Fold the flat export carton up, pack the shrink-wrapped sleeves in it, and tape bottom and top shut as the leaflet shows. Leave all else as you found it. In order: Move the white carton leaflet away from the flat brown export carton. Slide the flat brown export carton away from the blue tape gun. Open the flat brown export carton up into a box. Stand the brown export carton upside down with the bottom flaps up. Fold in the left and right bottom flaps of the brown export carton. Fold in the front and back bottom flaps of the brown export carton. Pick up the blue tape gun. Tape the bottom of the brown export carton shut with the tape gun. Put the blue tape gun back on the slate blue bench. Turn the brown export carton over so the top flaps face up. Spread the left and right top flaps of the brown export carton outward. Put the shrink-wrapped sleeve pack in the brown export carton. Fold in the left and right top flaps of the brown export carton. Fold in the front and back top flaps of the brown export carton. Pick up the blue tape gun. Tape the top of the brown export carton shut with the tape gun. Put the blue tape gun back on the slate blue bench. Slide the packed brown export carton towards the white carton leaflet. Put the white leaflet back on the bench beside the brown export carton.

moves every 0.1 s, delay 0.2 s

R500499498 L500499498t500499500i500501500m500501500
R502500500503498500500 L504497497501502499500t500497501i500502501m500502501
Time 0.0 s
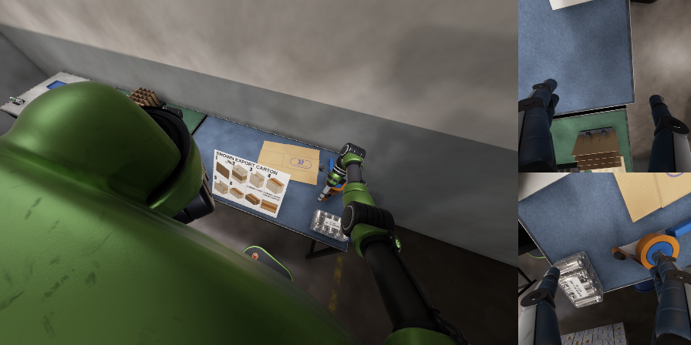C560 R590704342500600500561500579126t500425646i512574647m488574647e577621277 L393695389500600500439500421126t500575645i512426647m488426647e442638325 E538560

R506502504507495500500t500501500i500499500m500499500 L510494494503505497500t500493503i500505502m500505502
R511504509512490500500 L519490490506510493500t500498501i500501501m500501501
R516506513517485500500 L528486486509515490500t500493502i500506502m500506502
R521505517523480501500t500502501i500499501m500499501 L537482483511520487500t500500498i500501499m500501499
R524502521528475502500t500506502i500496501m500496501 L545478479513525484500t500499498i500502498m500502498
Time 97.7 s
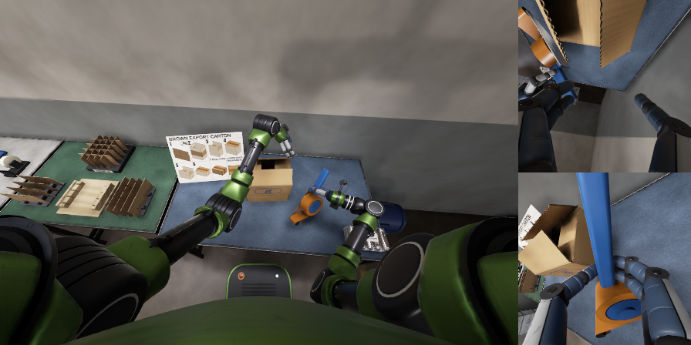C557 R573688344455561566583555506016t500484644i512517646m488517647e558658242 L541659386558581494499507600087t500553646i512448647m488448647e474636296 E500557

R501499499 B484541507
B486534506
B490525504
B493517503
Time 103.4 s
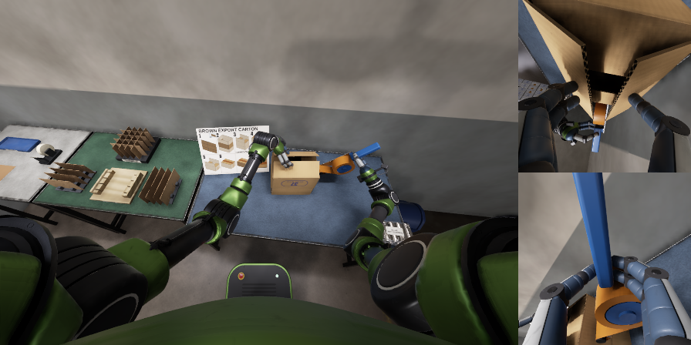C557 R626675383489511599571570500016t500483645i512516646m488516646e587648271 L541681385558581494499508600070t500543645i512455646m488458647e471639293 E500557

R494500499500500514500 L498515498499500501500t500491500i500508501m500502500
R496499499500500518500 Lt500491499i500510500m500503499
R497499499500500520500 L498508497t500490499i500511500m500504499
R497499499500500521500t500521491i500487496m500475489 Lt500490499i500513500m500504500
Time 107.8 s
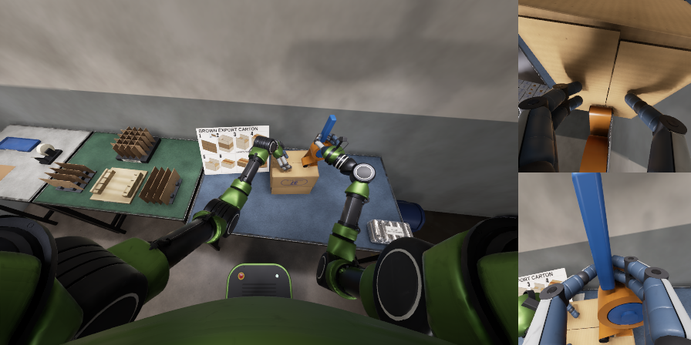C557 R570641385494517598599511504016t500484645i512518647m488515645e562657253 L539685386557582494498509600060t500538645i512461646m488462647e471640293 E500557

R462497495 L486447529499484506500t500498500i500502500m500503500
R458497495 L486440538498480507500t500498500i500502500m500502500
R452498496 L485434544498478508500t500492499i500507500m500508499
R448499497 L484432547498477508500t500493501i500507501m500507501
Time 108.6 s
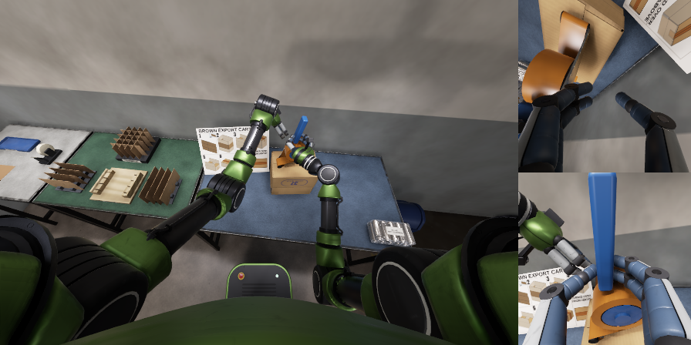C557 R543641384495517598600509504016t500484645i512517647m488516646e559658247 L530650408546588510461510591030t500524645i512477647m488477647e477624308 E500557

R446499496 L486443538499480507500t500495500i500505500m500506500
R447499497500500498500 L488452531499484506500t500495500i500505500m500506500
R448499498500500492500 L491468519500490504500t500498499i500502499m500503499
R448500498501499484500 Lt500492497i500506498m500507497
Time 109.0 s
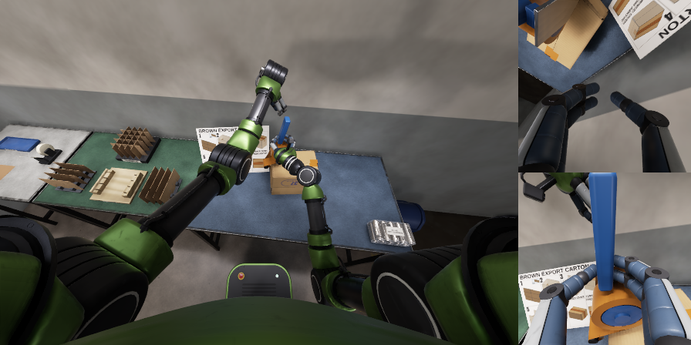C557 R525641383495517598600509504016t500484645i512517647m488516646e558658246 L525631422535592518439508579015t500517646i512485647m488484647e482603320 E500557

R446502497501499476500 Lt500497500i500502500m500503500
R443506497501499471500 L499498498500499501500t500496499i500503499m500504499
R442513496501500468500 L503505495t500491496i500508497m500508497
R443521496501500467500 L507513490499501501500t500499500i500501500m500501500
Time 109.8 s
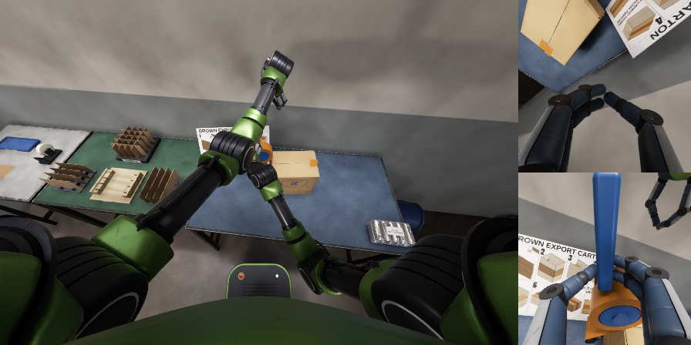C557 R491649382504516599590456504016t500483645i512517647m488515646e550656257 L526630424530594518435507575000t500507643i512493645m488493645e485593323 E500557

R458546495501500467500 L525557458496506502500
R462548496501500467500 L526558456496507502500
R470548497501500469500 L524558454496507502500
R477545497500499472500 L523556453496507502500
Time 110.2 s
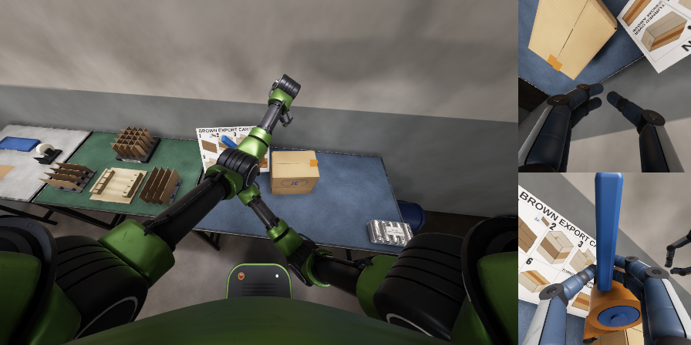C557 R476663382509512599568427503016t500483645i512518647m488515646e541654262 L534647412529595512439509579006t500512645i512490647m488489646e488604317 E500557

R484538498500499477500 L521553451496507502500
R489530498500499483500 L519549451496506503500
R493518499500500489500 L516543455496506502500
L512535462497504502500
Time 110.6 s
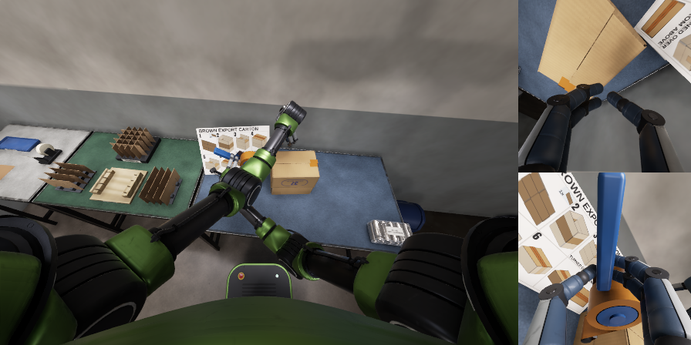C557 R469678381512508599542409502016t500483645i512518647m488514646e532650267 L543667396527596505446511583006t500512645i512490647m488489646e490619305 E500557

L507522474498503501500
L503511486
R500499499500500498500m500482492
hold
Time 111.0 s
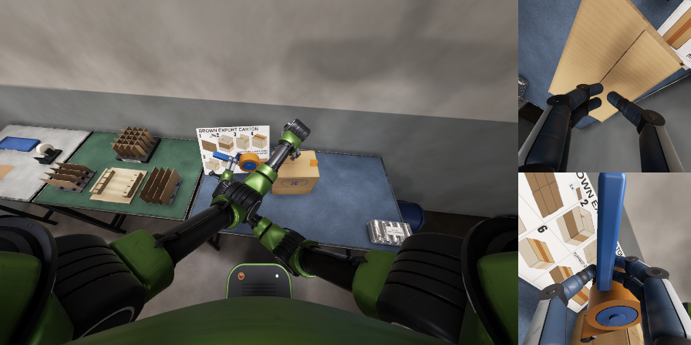C557 R468681381512508599538408502016t500483645i512518647m488514646e530650268 L545676387526597502449512585006t500512645i512490647m488489646e490625301 E500557

hold
hold
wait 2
R502499498500500498500 L501499498
hold
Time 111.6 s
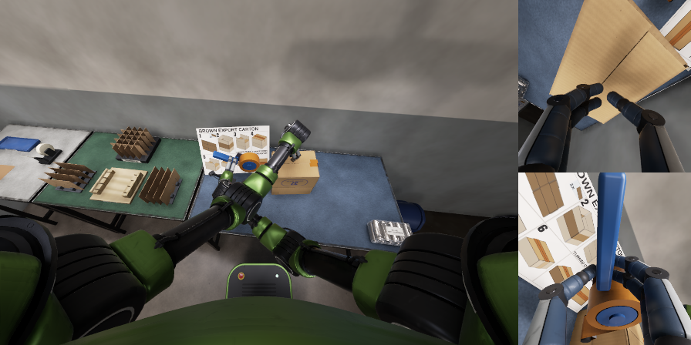C557 R468681381512508599538407503016t500483645i512518647m488514646e530650268 L546676386526597501449513585006t500512645i512490647m488489646e490625300 E500557

hold
R501499499i500481492
L500499499
hold
hold
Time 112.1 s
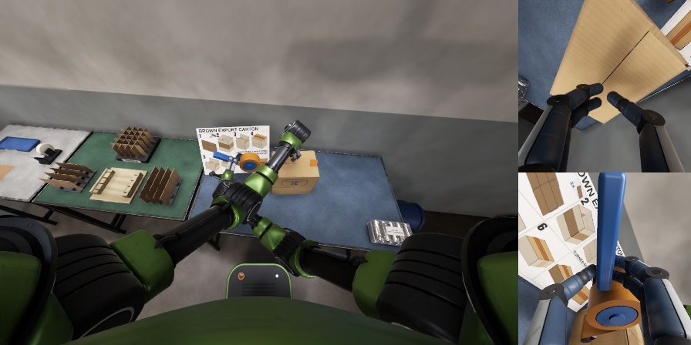C557 R468681381512508599537407503016t500483645i512517647m488514646e530650268 L546676386526597501449513585006t500512645i512490647m488489646e490625300 E500557

L496485506501500499500t500502500i500497500m500498500
L492470514503501498500t500505500i500495500m500495500
L487453523505501496500t500505500i500494500m500495500
L484443529507502495500t500504500
Rm500483493 L481436534508502494500t500506500i500494500m500494500
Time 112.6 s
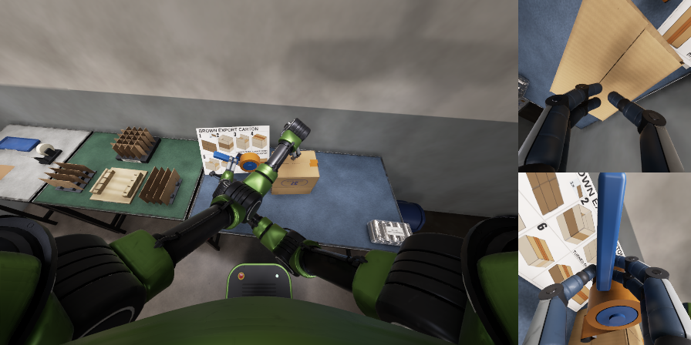C557 R468681381512508599537407503016t500483645i512517647m488514646e530650268 L545673388527596502449512585010t500514645i512487647m488487646e490624301 E500557

L479432537508502494500
L479432539508501494500t500507500i500493500m500493500
R500497499 L480432540508502493500t500504500i500496500
R500490499501500501500 L480433539509502493500t500506500i500493500m500493500
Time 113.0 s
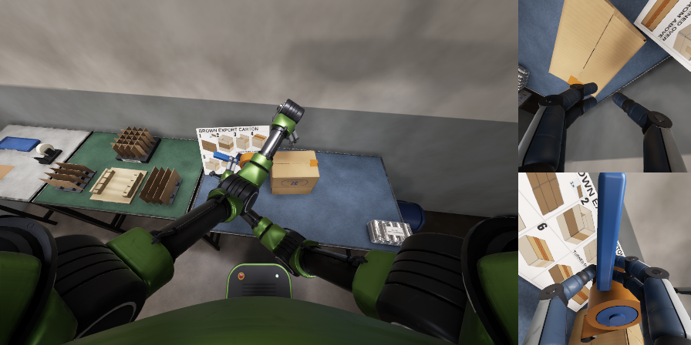C557 R468681381512508599537407503016t500483645i512518647m488514646e531650268 L540654399532594509452508587023t500521645i512481647m488481646e487621306 E500557

R501481499501500503500 L480432537509502494500i500496500m500496500
R503467500501500505500 L481431536509501494500t500507500i500493500m500493500
R506454500500500508500 L481430537508501494500t500504500i500496500m500496500
R514441500500500512500 L482430538508502494500t500507500i500493500m500493500
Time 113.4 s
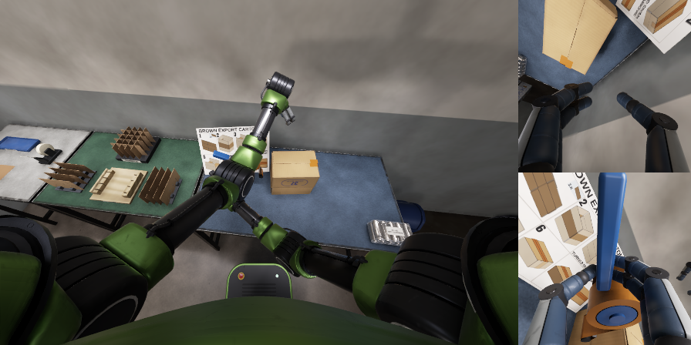C557 R468679381512508599538408502016t500483645i512518647m488514646e531650268 L533633412539590517454504589036t500527645i512474647m488474646e484612314 E500557

R523432500500500516500 L482430538508502494500t500504500i500496500m500496500
R534429500500500519500 L482432537509502494500t500507500i500492500m500493500
R542428501501500521500 L482436535508501494500t500504500i500496500m500496500
R550434500501500522500 L483444530507501494500t500506500i500494500m500494500
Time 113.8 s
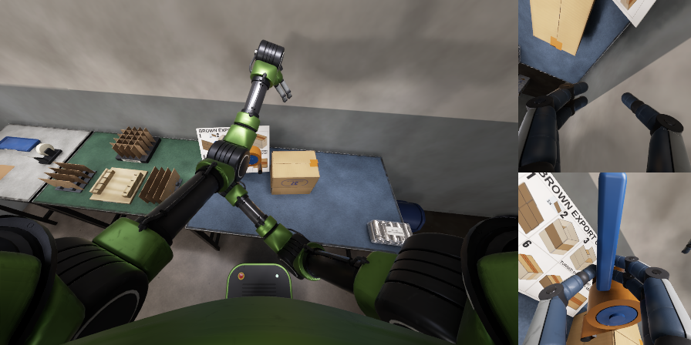C557 R472663382511510599550413503016t500483645i512518647m488514646e535652266 L528610425546586523456499590049t500534645i512468647m488468646e481599323 E500557

R557441500501500523500 L485453524506501495500
R565452499500500522500i500480491 L490469514
R571461498500500521500 L495483506503500498500
R575472497501501520500
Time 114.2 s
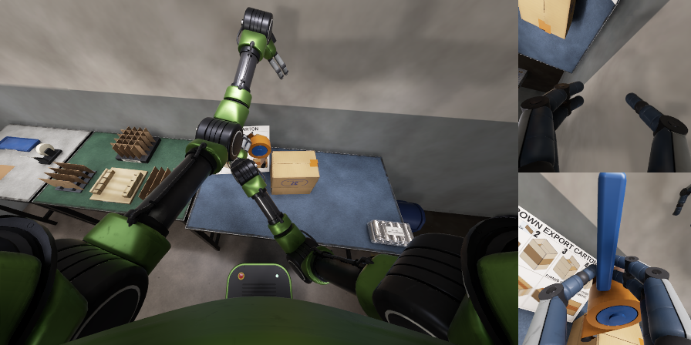C557 R486642382508513599570429504016t500483645i512518647m488514646e543654263 L522592436551581529457495590061t500540645i512462647m488462646e477585329 E500557

R578482498501501519500
R580488499501501518500
R582490500500500517500 L500501497
R583492500500500517500 L500507493500501500500
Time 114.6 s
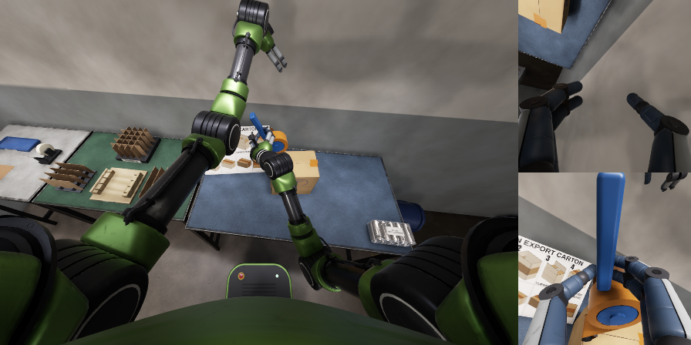C557 R510632382505515599585447504016t500483645i512517647m488514646e552656258 L521587438553579531457493590063t500541645i512461647m488461646e476582330 E500557

R583494500500500517500 L501517488499502500500
R582497500500501517500 L503530480498504500500
R581499501501501517500 L505541473497506500500
R581501502501501517500 L506554466497508500500
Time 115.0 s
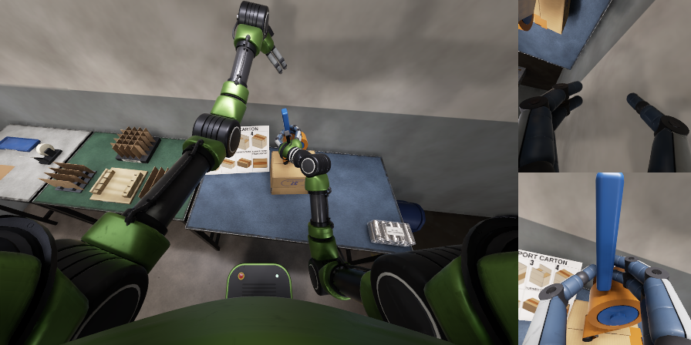C557 R540630383501516599595468505016t500483645i512517647m488514646e558657253 L521591436553579530458494591063t500541645i512461647m488461646e476588329 E500557

R581502502501501517500 L507563460497509500500
R580504500500501517500 L508570456496510500500
R579507498500501517500m500484493 L510572455496510500500
R579510498500500518500 L510572455496510500500
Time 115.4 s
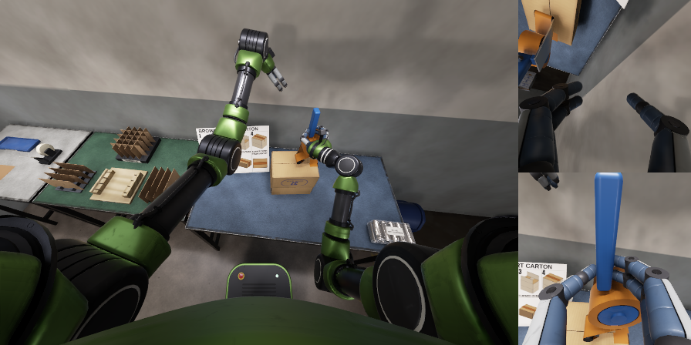C557 R562631384498516599599485504016t500483645i512517646m488514646e561657254 L523605427555580524465496593063t500541645i512461647m488461646e475601324 E500557

R579512499500500518500 L510572455496510500500
R578514501500500518500 L509573455496510500500
R577517502500501519500 L508573455495510500500
R575521502499501519500 L507573456495510500500
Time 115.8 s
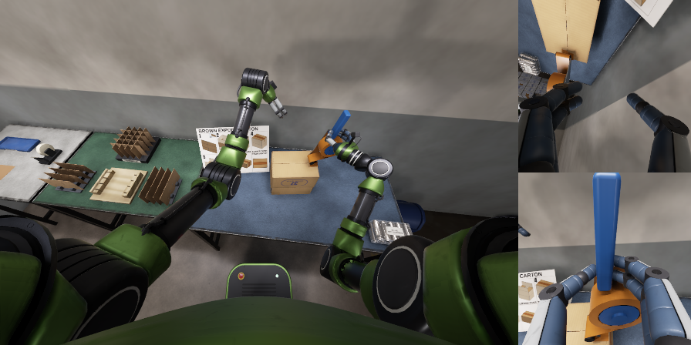C557 R588634384495516599600505505016t500483645i512517646m488515646e568656259 L527629413556581515475500597063t500541645i512461647m488461646e473619313 E500557

R573526500499501520500 L507572458495510500500
R566537500499501520500 L509569458496510499500
R558548500500501520500 L509565459496509499500
R545556500500501519500 L508557464497508500500
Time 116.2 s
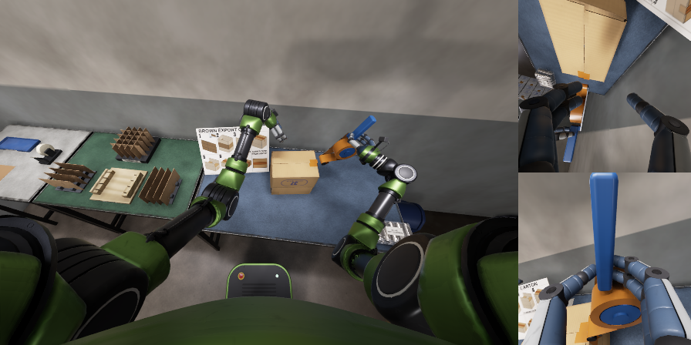C557 R613641386491515598596526505016t500483645i512517646m488515646e579652266 L530653399557582504486505599063t500541645i512461647m488461646e471632302 E500557

R533558499500501518500 L506547470497507500500
R516553499499500514500 L504530480
R503545499499500510500 L501516489
R496529499
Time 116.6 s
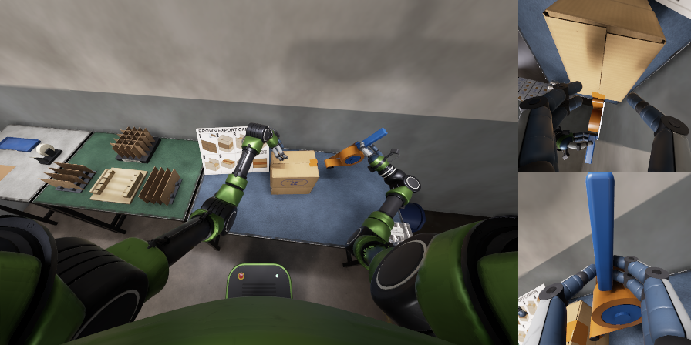C557 R629658386488513598589546504016t500483645i512517646m488515646e589647272 L533672388557582496495509600063t500541645i512461647m488461646e469640294 E500557

hold
R497503498500501501500
hold
R499498498500500501500
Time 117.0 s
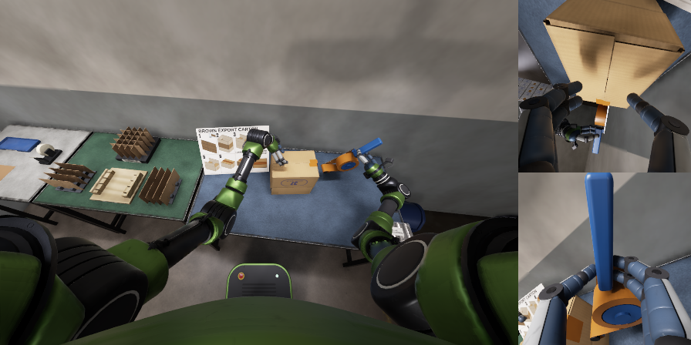C557 R631671386487513598584554504016t500483645i512516646m488516646e593644275 L534677385557582494497510599063t500541645i512461647m488461646e468641292 E500557

R499498499500500501500
hold
R498498499500500501500
hold
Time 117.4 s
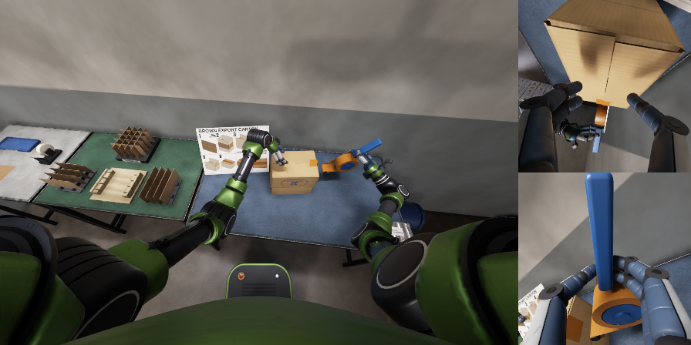C557 R631671386487513598584554504016t500483645i512516646m488516646e593644275 L534677385557582494497510599063t500541645i512461647m488461646e468641292 E500557

hold
L498498498
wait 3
R496500498500501503500 L499506499
R493502497499502505500 L500513499
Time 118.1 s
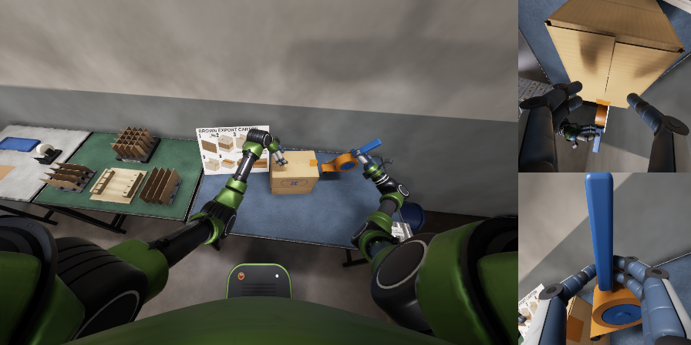C557 R630671386487513598584555504016t500483645i512516646m488516646e593645275 L533676385557582494497510599063t500541645i512461647m488461646e468641292 E500557

R487505496498503508500 L501523499
R484506495498504510500 L501528500
R483506495499503510500 L500528499
R485503496500502510500 L499523499
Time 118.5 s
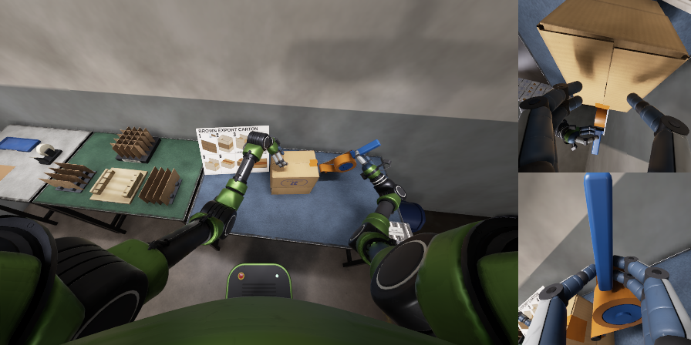C557 R628672386489514598581559501016t500483645i512516646m488516646e591646274 L534681385557582493497510599063t500541645i512461647m488461646e468641292 E500557

R489500498500500514500 L499515499
R492498498500500519500
R496499499499500523500 L499508497499501500500t500502501
R497500500500500525500
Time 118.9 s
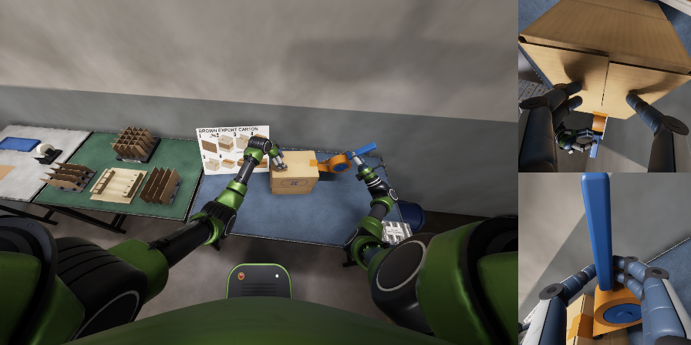C557 R624674386489513599572569499016t500483645i512516646m488516646e587648272 L535687387558581495497508600062t500539645i512460647m488461646e469641292 E500557

R498500500500500525500i500484493m500479493 Li500499500
R498499500500500524500 Lt500503501
R498499500500499517500m500475491 Lt500504501
R497498500500499511500m500476492
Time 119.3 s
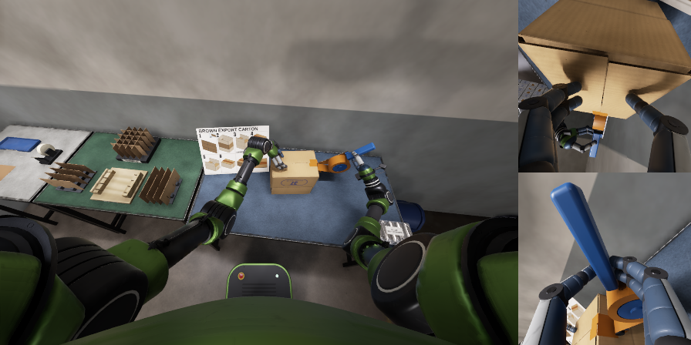C557 R624674386486511598553585498017t500483645i512514645m488520647e586648273 L534687387558581495497508600062t500539645i512460646m488461646e468641293 E500557

Lt500505501
hold
Ri500486494m500474491 Lt500505501i500500501
Lt500505501
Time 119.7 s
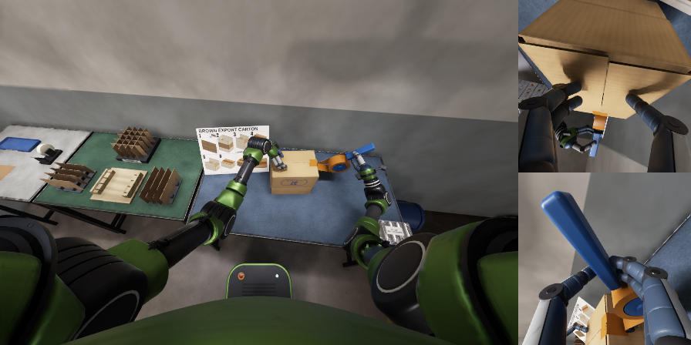C557 R624674386485510598544590498018t500483645i512514645m488523648e586648273 L534687387558581495497508600062t500539645i512460646m488461646e468641293 E500557

R496497500500499504500 Lt500506501
R496495500498497506500 Li500499501
R496491500498496507500
R497485500
R497480500 Li500497500
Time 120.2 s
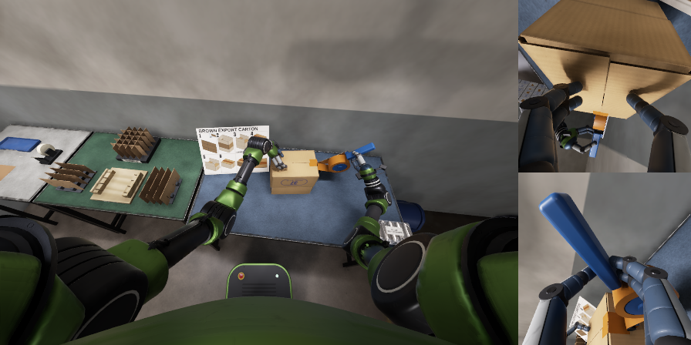C557 R624673386483510598542591498019t500483645i512514645m488523648e586648273 L534687387558581495497508600062t500540645i512461647m488461646e468641293 E500557

R497477499 Lt500506501
R496475499500499504500
R496475500i500487495m500472490
R492472500500499500500
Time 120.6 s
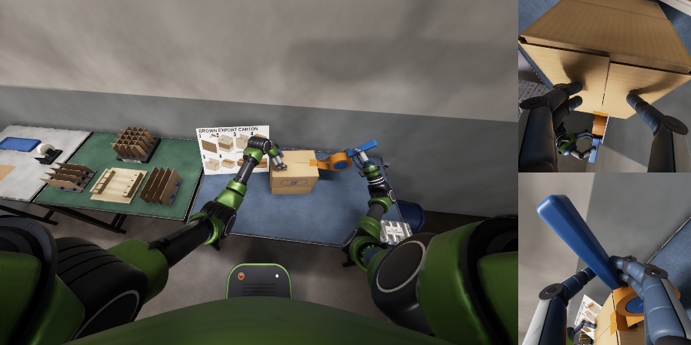C557 R624667386481511598541591497019t500483645i512514645m488524648e585649271 L534687387558581495497508600063t500541646i512461646m488461646e468641293 E500557

R484467500500500492500 Li500497501
R474463500501500484500 Li500496501
R466460499501500478500
R460461498501499475500
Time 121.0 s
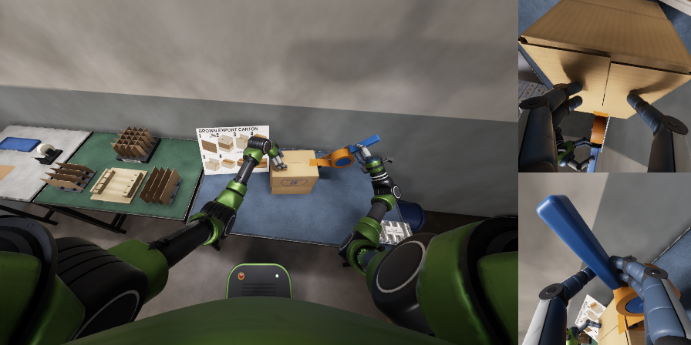C557 R622659386482513598546589497019t500483645i512514645m488524648e583651270 L534687387558581495497508600063t500541646i512461647m488461646e468641292 E500557

R457463498501500473500
R454468498502499472500
R453474498502500471500m500470488 Li500495500
R453479499501499471500i500487495m500468487
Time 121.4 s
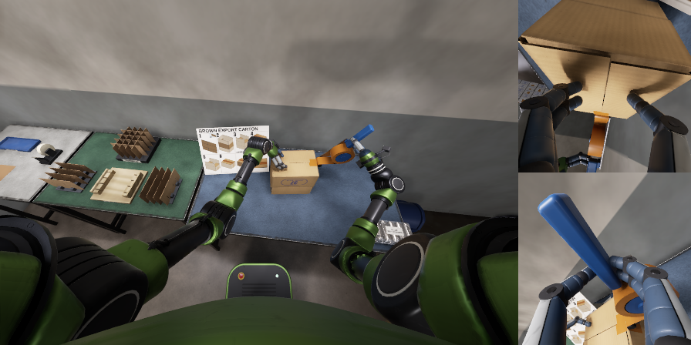C557 R609646386487517598574568497019t500483645i512514645m488523648e575654264 L534687387558581495498508600063t500541646i512461647m488461646e468641293 E500557

R452483499501500471500 Lt500505500
R452486499501500471500
R451489498501500470500 Li500499500
R450491498501499470500
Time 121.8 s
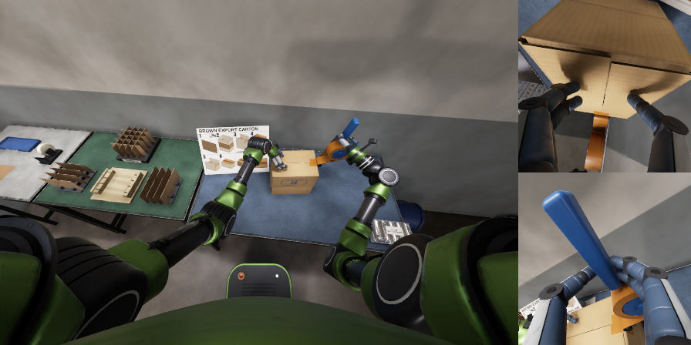C557 R596641386493519598590543498018t500483645i512514645m488522648e570655261 L534687387558581495498507600065t500542646i512458647m488461646e469641293 E500557

R449495497501499470500
R448498497501500471500 Li500500501
R447501497501500471500
R449503497501500474500 Li500501500
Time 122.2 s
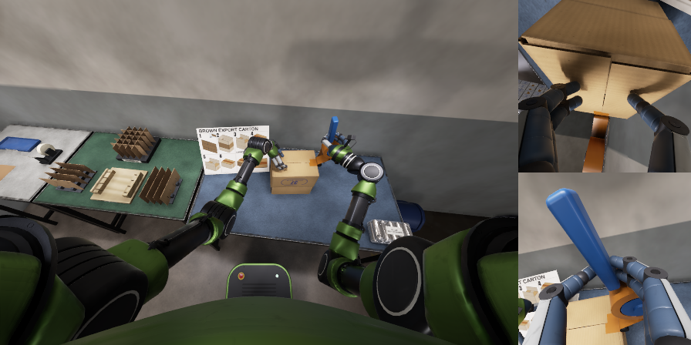C557 R579639385501520598600506498018t500483645i512514645m488521648e563657255 L535687387558581495498508600065t500542645i512458647m488461646e469641293 E500557

R454503497500499478500 Li500501500
R465502497500500485500
R478501498 Lt500503500
L499508498498500501500i500501500
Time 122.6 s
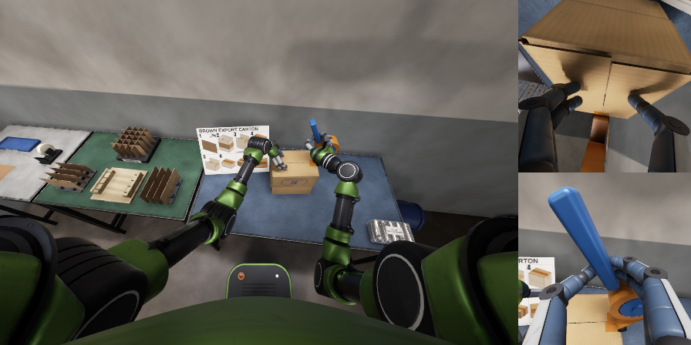C557 R565640384506518598598481498017t500483645i512514645m488520648e561657252 L535687387558581495498508600066t500542645i512459647m488461646e469641293 E500557

R497500499500499499500 Lt500502501
Li500502500
hold
Li500503501
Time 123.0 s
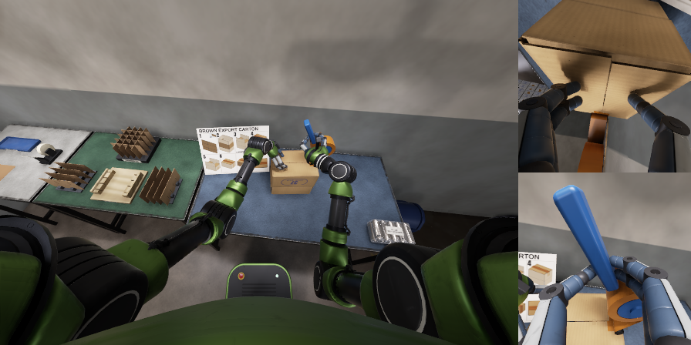C557 R562640384506518598597476498017t500483645i512514646m488520648e560658250 L535687387558581495498508600066t500542645i512458646m488461646e469641293 E500557

Lt500502501
hold
R500501501 Li500504500
R499502502
hold
R499502501
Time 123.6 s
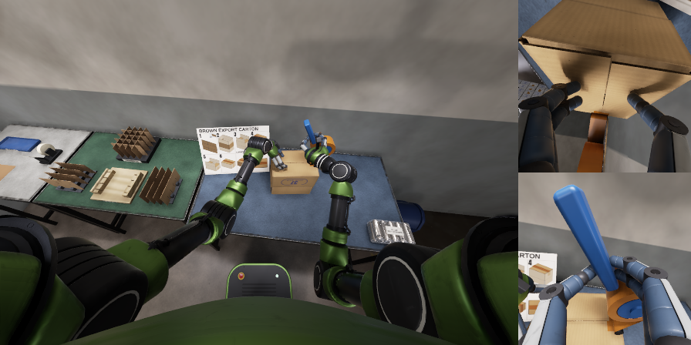C557 R562640384506518598597476499017t500483645i512514646m488520648e560658250 L535687387558581495498508600065t500542646i512458647m488461646e469641293 E500557

Ri500488496m500472487 Lt500501500i500505500
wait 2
R498502503500503502500
R495502505501505503500 L499505497
R489502505 L494491498
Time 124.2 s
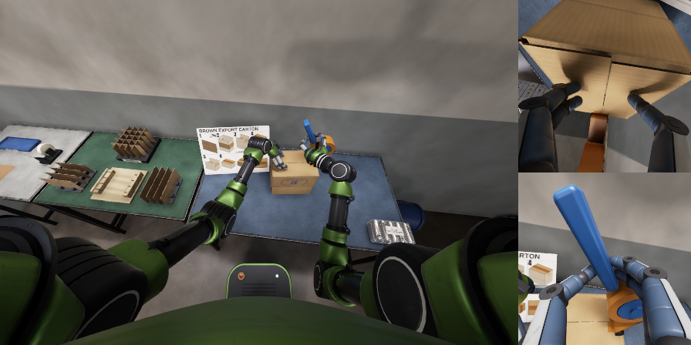C557 R561641385506518598597476499017t500483645i512514646m488520648e560658251 L535687387558581495498508600065t500542646i512459647m488461646e469641293 E500557

R486502503 L489475501t500496500i500506499m500503500
R487501501 L487461510498496502500t500494499i500503499m500504500
R490500499 L489452520499491503500t500486498i500508499m500511499
R484500497 L490447530498485505500t500497500i500503500m500503500
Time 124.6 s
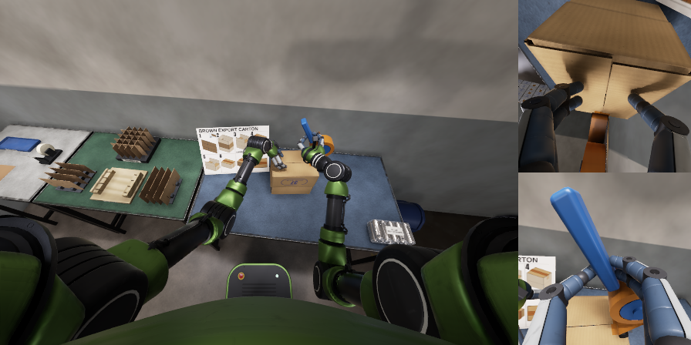C557 R559641386510517598597478494018t500483645i512514646m488520648e559658250 L533685386558581494498509600063t500542646i512463647m488461646e468641292 E500557

R475500497 L491441539498480507500t500496501i500504501m500504501
R464500497 L492436544498477508500t500496501i500504501m500504501
R457499498 L492433546498476509500t500491500i500508500m500509500
R453499497 L490432548498476509500i500505500m500506500
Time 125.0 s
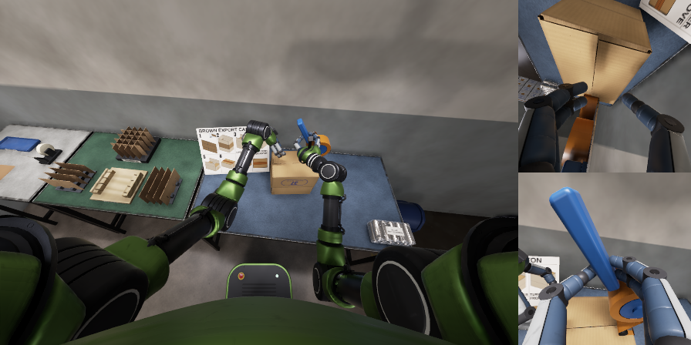C557 R554641385510517598597477494017t500483645i512514646m488520648e559658249 L530669395555584500484510598049t500534645i512468646m488467646e471636299 E500557

R452498497 L489431548498476509500t500493498i500506499m500506499
R453499497 L489432547499477508500t500497500i500503500m500503500
R453499498 L491435543499478508500t500491501i500510500m500510500
R453500498 L492442537499480507500t500490501i500511500m500511500
